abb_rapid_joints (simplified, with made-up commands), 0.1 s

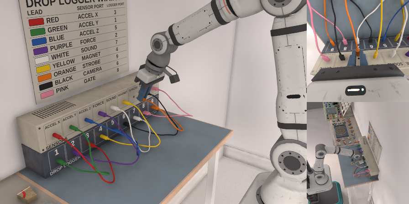R joints 2 8 112 1 35 -3, 584 -14 951, 41 0 -91, 0 100 0, 11. Torso joints 350. Camera -14 752 1340, 54 -75 -39, -81 -58 0
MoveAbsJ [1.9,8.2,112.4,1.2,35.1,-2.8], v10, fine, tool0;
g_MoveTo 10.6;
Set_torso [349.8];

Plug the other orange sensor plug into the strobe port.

MoveAbsJ [1.9,8.9,111.5,1.2,35.2,-2.8], v40, fine, tool0;
g_MoveTo 0.0;
